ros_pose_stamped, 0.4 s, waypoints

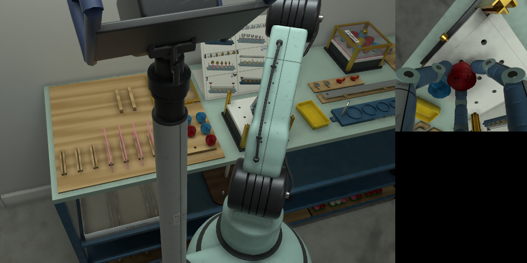R 348 -252 115, 0 0 -100, 97 24 0, 30, tips 0 -23 147, 21 12 146, -20 12 146. Base. Camera -389 317 1030, 60 -26 -75, -32 -94 7
pose: {position: {x: 0.3475, y: -0.2522, z: 0.1153}, orientation: {x: -0.616, y: -0.788, z: 0.000, w: 0.001}}
gripper: {position: 0.0304}
thumb: {thumb_x: 0.0000, thumb_y: -0.0225, thumb_z: 0.1467}
index: {index_x: 0.0206, index_y: 0.0116, index_z: 0.1464}
middle: {middle_x: -0.0202, middle_y: 0.0117, middle_z: 0.1465}
base: {forward: 0.0000, left: 0.0000, turn_left: 0.000}

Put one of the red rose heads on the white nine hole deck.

pose: {position: {x: 0.3476, y: -0.2523, z: 0.1124}, orientation: {x: -0.616, y: -0.788, z: 0.000, w: 0.001}}
gripper: {position: 0.0158}
thumb: {thumb_x: 0.0000, thumb_y: -0.0160, thumb_z: 0.1443}
index: {index_x: 0.0124, index_y: 0.0071, index_z: 0.1431}
middle: {middle_x: -0.0120, middle_y: 0.0063, middle_z: 0.1434}
base: {forward: 0.0000, left: -0.0001, turn_left: 0.000}
